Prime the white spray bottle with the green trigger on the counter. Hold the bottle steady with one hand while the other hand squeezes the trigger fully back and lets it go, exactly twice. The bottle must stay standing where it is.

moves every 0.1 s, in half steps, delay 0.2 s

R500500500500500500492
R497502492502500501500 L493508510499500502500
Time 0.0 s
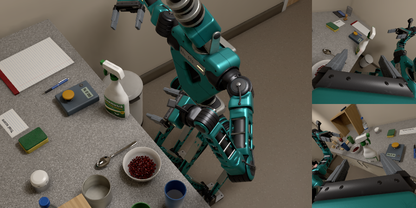C552 R477786566483540410409529530094e490812672 L507786475435542563554467578094e579827436

R494506480504500502500 L484520526498502506500
R489512465506500501500 L473542543495502511500
R487516451510498502500 L465564557494500515500
R483522443511498505500 L465578561491500516500
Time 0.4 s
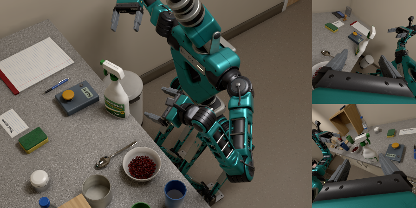C552 R476787562483543411409527531086e483809669 L504791480433540563556471578094e578831437

R482526442509500504500 L465582561489502515500
R484528445507500503500 L466582559489500515500
R486530448507498503500 L466584557489500515500
R486532448507498505500 L465584557488498512500
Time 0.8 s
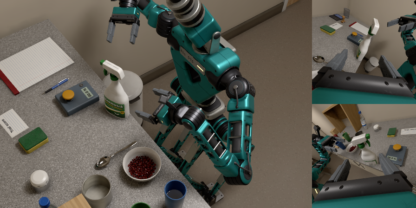C552 R472793549482549415408522532086e467806656 L495809494429537560559484579094e579844441

R486532448506498507500 L461582559486498511500e486552533
R489528456 L462566551487498510500
R493522466501498503500 L467548540491498507500
R498514480501498503500 L479528524494498504500
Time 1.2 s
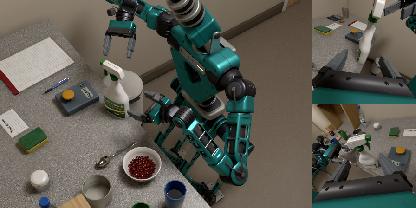C552 R469799539482552416407518531086e459806647 L488824505426536556559496581094e578852447

L492510509
R501500498
R500500500
hold
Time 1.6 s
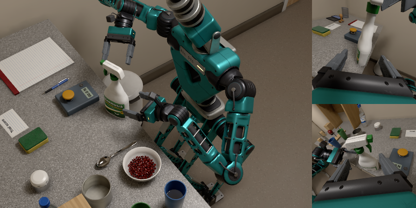C552 R469801535482552416406517530086e456807643 L484829509424536554558500581094e575857450

R498506490501504503500 L488506508
R498516475504512506500 L468516523500496500500
R496524459507516509500 L452524536500494500500
R491528450506518511500e465484419 L444526543500496500500
R488530451507518509500 L444524539500496500500
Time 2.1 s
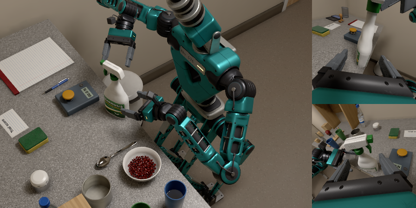C552 R468803533478553418407514534086e453806638 L481831512423536553557500582094e571858452

R486528457505516509500 L450522535500496500500
R487524464504512506500 L460518526
R491518476503508503500 L473514517500498500500
R495510487 L485508509
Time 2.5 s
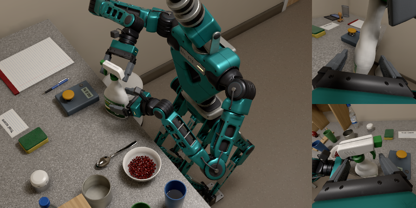C552 R466809522463554424412505547086e447804621 L469836520422536551555500584094e560862459

hold
hold
L500500500500500500460
L500500500500500500460
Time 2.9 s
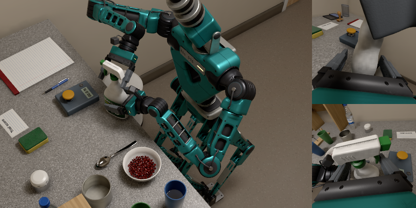C552 R465812519460555426413503550086e446804616 L465838523422536550554500584094e557863462

L500500500500500500460
L500500500500500500460
L500500500500500500460
L500500500500500500460
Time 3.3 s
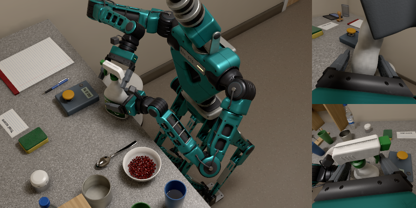C552 R465812519460555426413503550086e446804616 L465838523422536550554500584073e557863462

L500500500500500500460
L500500500500500500490
L500500500500500500490
L500500500500500500490
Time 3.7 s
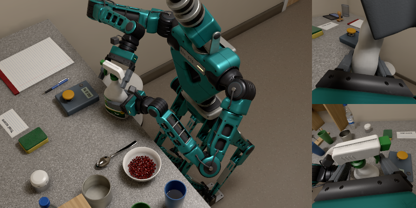C552 R465812519460555426413503550086e446804616 L465838523422536550554500584060e557863462

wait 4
R500500500500500500460
R500500500500500500460
R500500500500500500460
R500500500500500500460
R500500500500500500460
R503500497500500500460
R500500500499500502490
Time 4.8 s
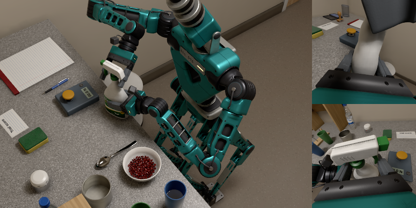C552 R464812519460555426413504550063e446804616 L465838523421535551554500584060e557863462

R499498502499500502490
R499498502502500501490
R499498502502500501490
hold
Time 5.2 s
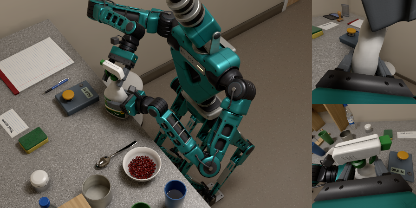C552 R465812519460554426413504550053e446804616 L465838523422536550554500584060e557863462

hold
hold
hold
R499498502501500503530
hold
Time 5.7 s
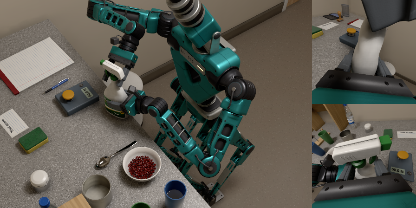C552 R465812519460555426413504550053e446804616 L465838523422536550554500584060e557863462

R503502497 L499500502500500500500
hold
hold
R500500500500500500460
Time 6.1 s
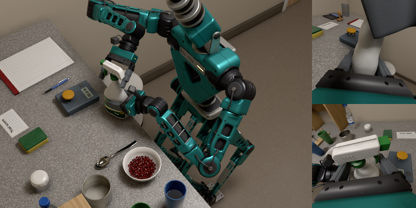C552 R465812519460554426413503550083e446804616 L465838523422537550554500584060e557863462

R500500500500500500460
R502500501500500500460
R502500501500500500460
R503500499500500500460
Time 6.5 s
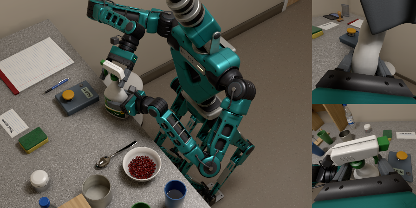C552 R464812519459554427414503550067e445804616 L465838523421536550554500584060e557863462

R497500501500500500490 L500500500
R499500502500500500490
R499498502501500503490
R499498502501500503490
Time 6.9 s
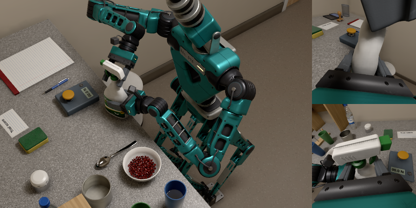C552 R465812519460554426413505550053e445804616 L465838523421536550554500584060e557863462

hold
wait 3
R497498501501500503533
hold
hold
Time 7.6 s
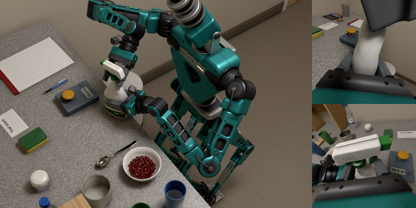C552 R465812519460554426413504550053e445804616 L465838523421536550554500584060e557863462

hold
hold
hold
R503498503
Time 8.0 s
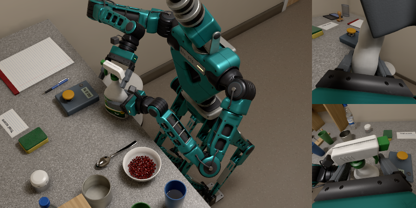C552 R465812519460554426413503550086e445804616 L465838523422536550554500584060e557863462

R506492516499496497500
R510482528498492495500 L500500500502500501534
R514472543495488491500
R516464553493482491500
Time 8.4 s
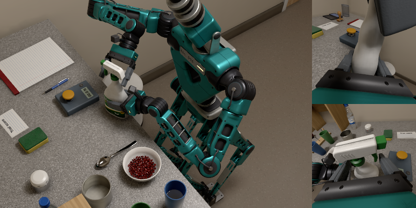C552 R466810521462554425412505548086e446804618 L465838523422536550554500584060e557863462

R513466556494478489500
R507468553494480489508
R506468551493486491500
R507468549494494493500 L503498497
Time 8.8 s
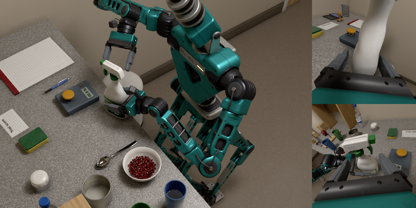C552 R469802534478553418407514534086e454806640 L465838523421536551554500584094e557863462

R509470545496500494500 L516492489
R510474542498502495500 L534484478500502500500
R510478537497502497500 L556474461500504500500
R510480533496500498500 L572466449500506500500
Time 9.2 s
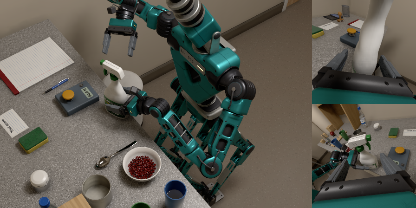C552 R471796544482551416407520531094e462806651 L469836520422536551554500584094e560862459

R510484528496500498500 L577460442501506498500
R508488523497502497500 L573456442503506497500
R505490518 L555452448506504496500
R503494512498500499500 L535454459509502495500
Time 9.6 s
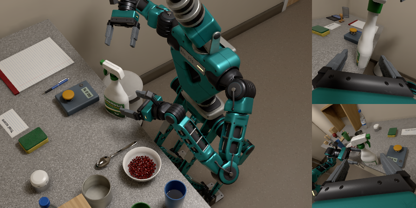C552 R472792550483549414408522531094e467806656 L483829510424536554557499582094e571858452

R499498506 L516470479506502496500
L505490493
hold
R500500500
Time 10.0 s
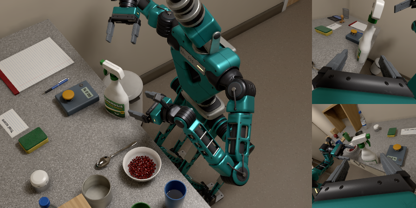C552 R473791552483548414408523531094e470807659 L490822503426536557559494581094e579852446

hold
hold
hold
hold
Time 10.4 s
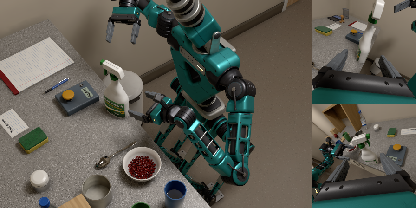C552 R473791552483548414408523531094e470807659 L490822503426535557559493581094e579852446

hold
hold
hold
hold
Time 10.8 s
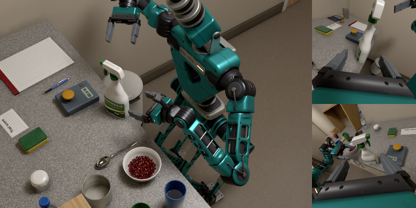C552 R473791552483548414408523531094e470807659 L490822503426535557559493581094e579852446

done
